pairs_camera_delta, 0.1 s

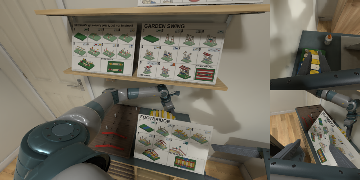R 271 249 333, -53 30 79, 66 -44 61, 113. L 310 181 783, 50 68 54, 6 59 -80, 25. Base. Head 42 36. Camera 742, 0 -81 -59

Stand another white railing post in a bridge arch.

R: position x=+0 y=+0 z=+0 rotation rx=+0.0 ry=+0.0 rz=+0.0 | L: position x=-2 y=-4 z=-1 rotation rx=-0.1 ry=+0.1 rz=+0.1 | base forward=+0 left=+0 turn_left=+0.0
